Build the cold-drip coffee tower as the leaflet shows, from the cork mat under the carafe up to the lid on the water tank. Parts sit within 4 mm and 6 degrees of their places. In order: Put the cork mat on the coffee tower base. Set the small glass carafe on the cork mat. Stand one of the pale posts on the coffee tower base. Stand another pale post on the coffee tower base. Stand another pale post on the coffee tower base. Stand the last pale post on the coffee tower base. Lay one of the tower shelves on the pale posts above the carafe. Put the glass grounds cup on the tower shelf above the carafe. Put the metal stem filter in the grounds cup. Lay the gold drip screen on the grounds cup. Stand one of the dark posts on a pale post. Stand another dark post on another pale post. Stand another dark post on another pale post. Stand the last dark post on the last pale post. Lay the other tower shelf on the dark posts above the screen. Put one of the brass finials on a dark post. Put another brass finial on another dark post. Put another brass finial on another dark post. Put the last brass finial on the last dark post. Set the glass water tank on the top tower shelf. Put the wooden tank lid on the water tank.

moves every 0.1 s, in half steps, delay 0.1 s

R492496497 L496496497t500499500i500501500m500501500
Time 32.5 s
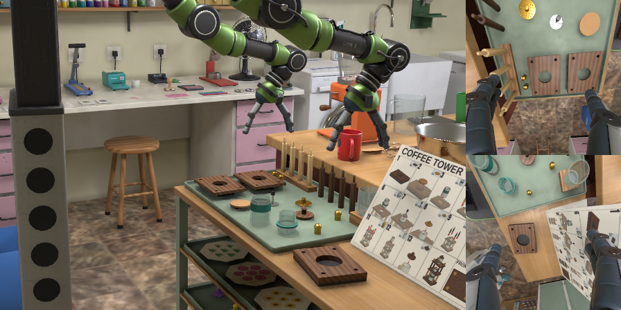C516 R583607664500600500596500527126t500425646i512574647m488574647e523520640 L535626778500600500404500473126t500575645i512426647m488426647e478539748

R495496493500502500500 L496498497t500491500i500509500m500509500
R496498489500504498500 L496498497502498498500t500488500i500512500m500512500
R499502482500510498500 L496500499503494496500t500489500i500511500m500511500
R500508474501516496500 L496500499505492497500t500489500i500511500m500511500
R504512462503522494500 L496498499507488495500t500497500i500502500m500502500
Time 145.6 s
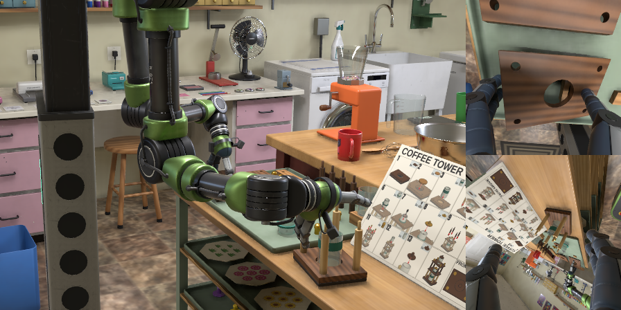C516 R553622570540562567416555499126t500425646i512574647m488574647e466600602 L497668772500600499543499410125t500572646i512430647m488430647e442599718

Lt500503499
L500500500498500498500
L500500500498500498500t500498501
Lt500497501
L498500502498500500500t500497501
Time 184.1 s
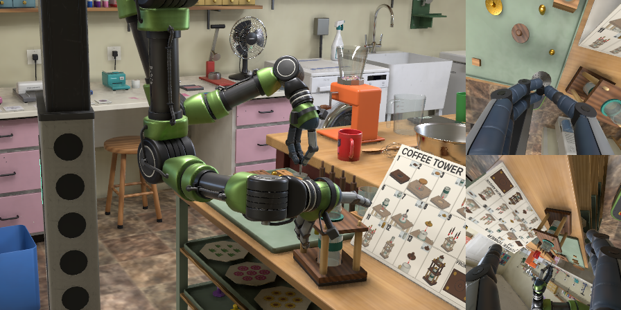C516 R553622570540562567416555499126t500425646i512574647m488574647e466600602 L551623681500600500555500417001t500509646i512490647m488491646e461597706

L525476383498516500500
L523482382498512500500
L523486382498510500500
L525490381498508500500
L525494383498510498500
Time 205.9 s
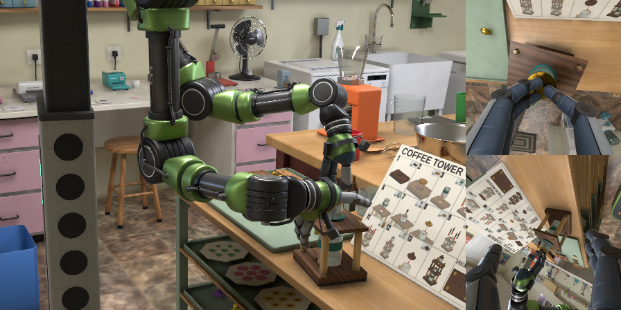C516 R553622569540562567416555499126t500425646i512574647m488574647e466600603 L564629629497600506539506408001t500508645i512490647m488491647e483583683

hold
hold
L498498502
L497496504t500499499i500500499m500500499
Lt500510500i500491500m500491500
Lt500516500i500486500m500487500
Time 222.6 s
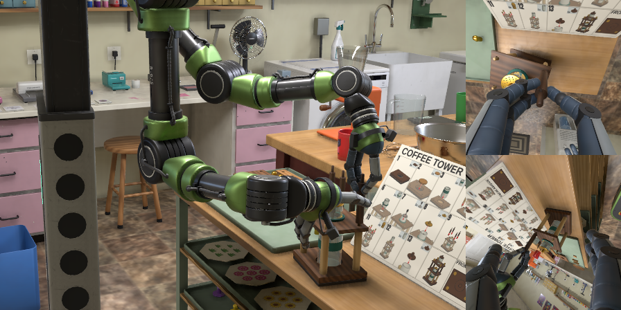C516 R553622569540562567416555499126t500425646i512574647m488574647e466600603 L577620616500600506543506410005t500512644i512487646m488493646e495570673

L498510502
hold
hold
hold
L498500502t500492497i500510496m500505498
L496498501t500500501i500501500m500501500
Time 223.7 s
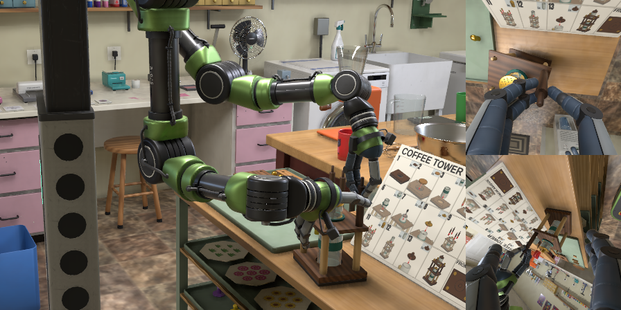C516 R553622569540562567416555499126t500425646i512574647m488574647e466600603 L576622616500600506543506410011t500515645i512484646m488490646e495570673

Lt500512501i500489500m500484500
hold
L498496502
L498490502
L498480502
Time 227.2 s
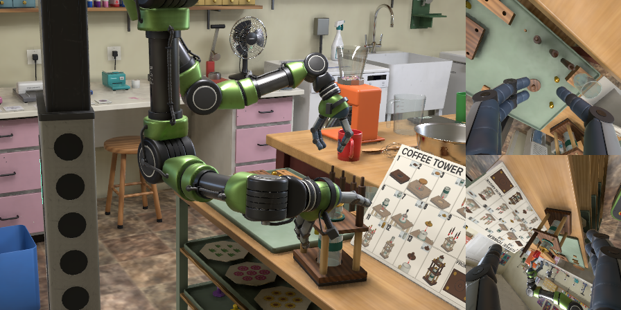C516 R553622570540562567416555499126t500425646i512574647m488574647e466600602 L578627734499600499585500447041t500529645i512471646m488471646e482587721

L523548581
L518560554
L512564526
L508558511
L504552503
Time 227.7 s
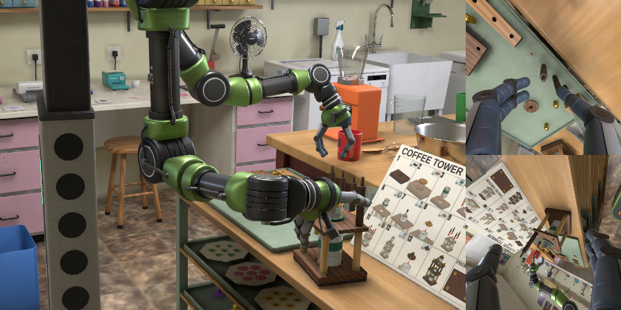C516 R553622570540562567416555499126t500425646i512574647m488574647e466600603 L584639750500600500591500458041t500529645i512471646m488471646e487583728

L498550500
L496548499
L496546499
L496540499500498500500
L496530499
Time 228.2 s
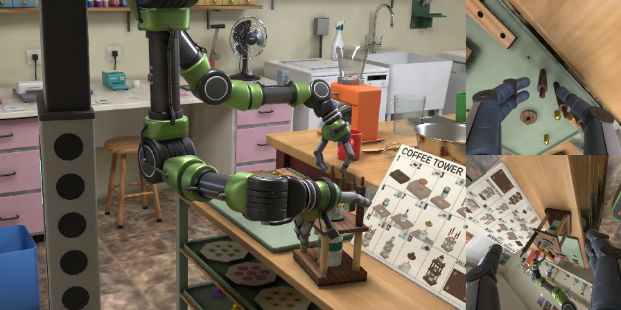C516 R553622570540562567416555499126t500425646i512574647m488574647e466600603 L584650751500600500591500458041t500529645i512471646m488471646e488582728

L496518499
hold
L498502500
hold
hold
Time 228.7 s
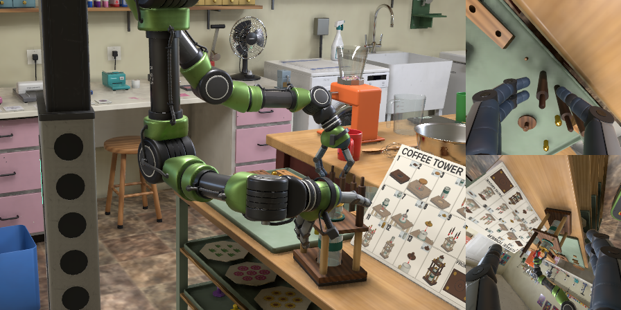C516 R553622570540562567416555499126t500425646i512574647m488574647e466600603 L584654750500600500591500459041t500529645i512471646m488471646e488582728

hold
hold
L498498498
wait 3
Lt500496500i500504500m500503500
Lt500495500m500504500
Li500504500
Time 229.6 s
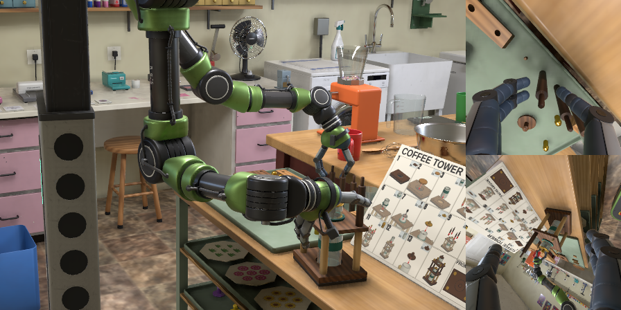C516 R553622570540562567416555499126t500425646i512574647m488574647e466600603 L584654750500600500591500459039t500528645i512472646m488472646e488582728

Lt500495500i500504500m500504500
Lt500495500i500504500m500504500
Lt500495500i500504500
Lt500495500i500504500m500504500
Lt500495500i500504500
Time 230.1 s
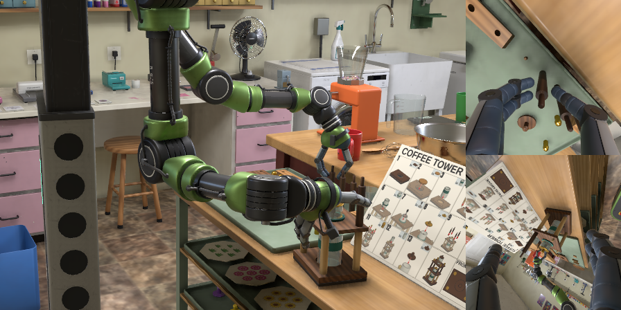C516 R553622570540562567416555499126t500425646i512574647m488574647e466600603 L584654750500600500591500459025t500520645i512478646m488477646e488582728

Lt500495500i500504500m500503500
Lt500495500i500504500m500503500
Lt500495500i500504500m500503500
Lt500495500i500504500m500503500
Lt500495500i500504500m500503500
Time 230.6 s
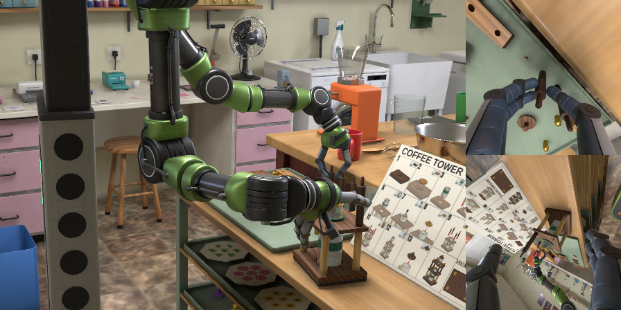C516 R553622570540562567416555499126t500425646i512574647m488574647e466600603 L584654750500600500591500459013t500513645i512484646m488482646e488582728

Lt500499500i500499500m500499500
Lt500493496i500505498m500505498
Lt500485492i500512495m500512496
Lt500481489i500517493m500516494
Lt500483491i500514494m500516494
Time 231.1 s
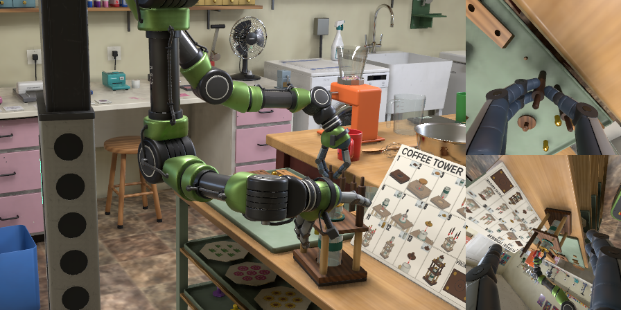C516 R553622570540562567416555499126t500425646i512574647m488574647e466600603 L584654750500600500591500459006t500508644i512488645m488483646e488582728

Lm500517494
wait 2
L500492500
L498486500
L498478500
L496474499
L498460500
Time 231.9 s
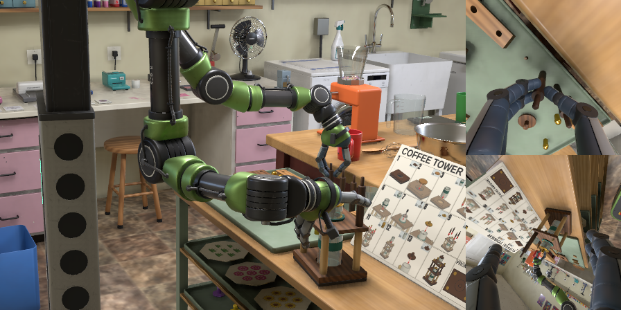C516 R553622570540562567416555499126t500425646i512574647m488574647e466600603 L584653750500600500591500459005t500508644i512488645m488483646e488582728

L493448495500502500500
L476432484500506500500
L456424469500512500500
L438418456500518500500
L432416444500520500500
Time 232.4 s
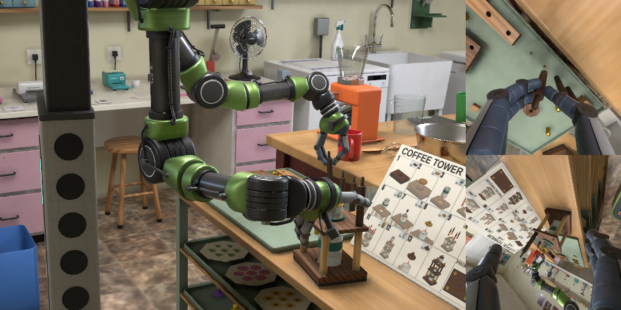C516 R553622570540562567416555499126t500425646i512574647m488574647e466600602 L581641748500600500590500456005t500508644i512488645m488483646e484585726

L434424431498522500500
L445434416498522502500
L455448402500522502500
L465456389500522502500
L470460384500520502500t500484492i500512495m500517493
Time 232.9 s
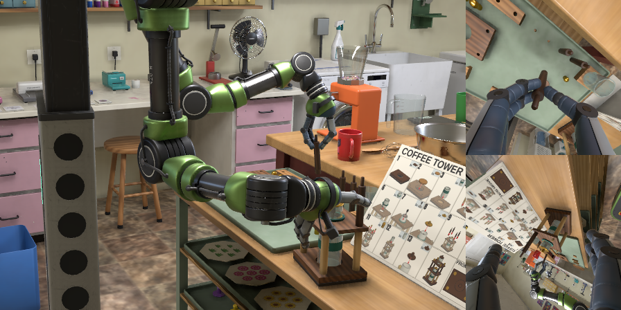C516 R553622570540562567416555499126t500425646i512574647m488574647e466600602 L568625732501600500582500442005t500508644i512488645m488483646e473592719

L472460386498520502500
L474458388498520502500
L474458388498520502500
L474460386500520500500
L472460386500520500500
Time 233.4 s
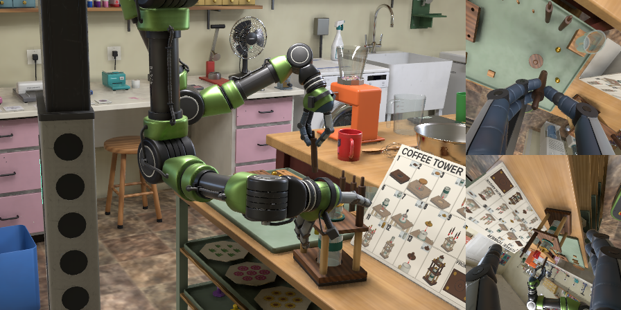C516 R553622570540562567416555499126t500425646i512574647m488574647e466600602 L563617707500600500572500430005t500508644i512488645m488483646e471593712

L470462386498520500500
L470462386498520500500
L474462386498522502500
L480466385500522502500
L486472384500518502500t500485493m500518492
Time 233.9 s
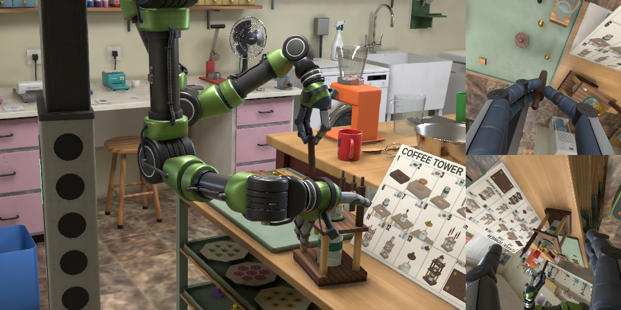C516 R553622569540562567416555499126t500425646i512574647m488574647e466600602 L557609682500600500560500420005t500508644i512488645m488483646e471593705

L489480381500512502500
L494484377500508502500
L498488378500508502500
L499490378500508502500
L501492379500510502500
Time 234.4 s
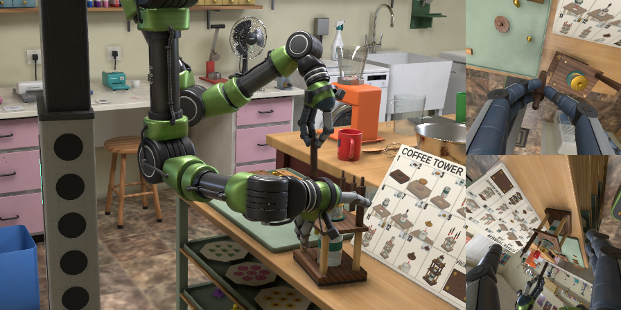C516 R553622569540562567416555499126t500425646i512574647m488574647e466600602 L555604656499600501552502415005t500508644i512489645m488484646e476590695

L503496379500510502500
L505500379500508502500
L505498379500508500500
L505500383500508500500
L502516399500508500500
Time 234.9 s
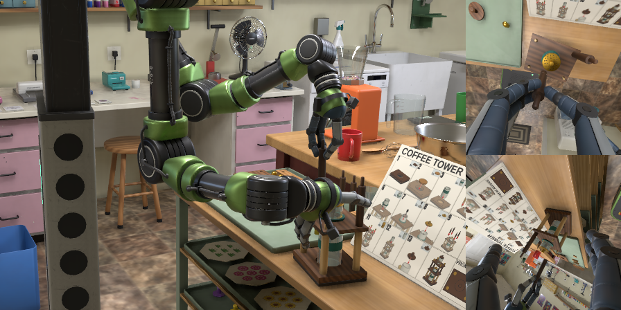C516 R553622569540562567416555499126t500425646i512574647m488574647e466600603 L557604629496600502546504411005t500508644i512489645m488484646e483583682

L501540421
L499552453
L499552480
L499540496
L496530499
